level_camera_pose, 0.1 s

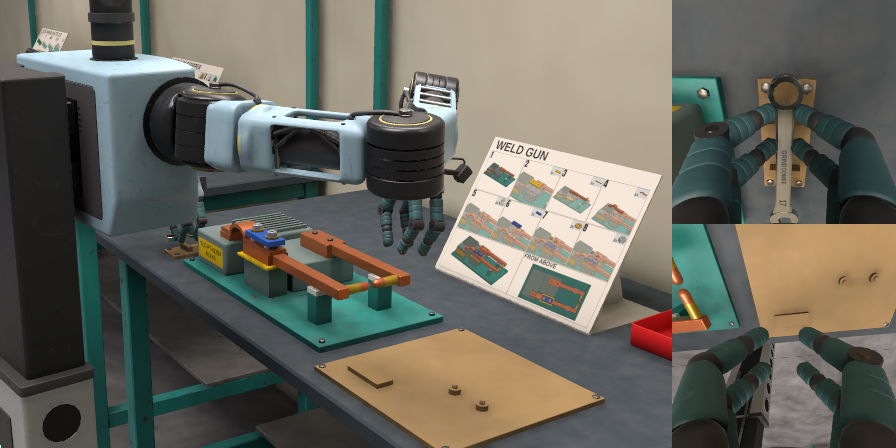R 109 414 1356, -16 98 -8, 46 0 -89, 25, tips 19 -21 131, 19 21 132, -19 20 131, -19 -20 131. L -319 579 1946, 1 100 -3, -55 3 84, 11, tips 18 15 130, 19 -13 131, -19 -13 131, -19 14 131. Base. Camera 611, 0 27 96, 100 -1 0
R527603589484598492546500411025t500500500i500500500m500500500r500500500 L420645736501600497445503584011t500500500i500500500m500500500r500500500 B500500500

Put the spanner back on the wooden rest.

L420637736502600498445503584000t500483493i500527485m500526485r500473485
